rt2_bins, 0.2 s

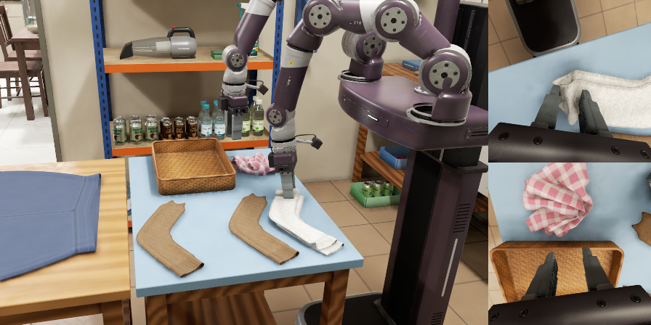R 452 -195 931, 0 0 -100, -18 98 0, 39. L 331 -6 817, -13 15 -98, 46 88 7, 31. Base. Camera 756 1064 1398, -24 -89 -40, -97 25 3

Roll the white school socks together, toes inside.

0 128 128 128 128 128 128 148 129 131 127 126 128 128 197 128 128 128
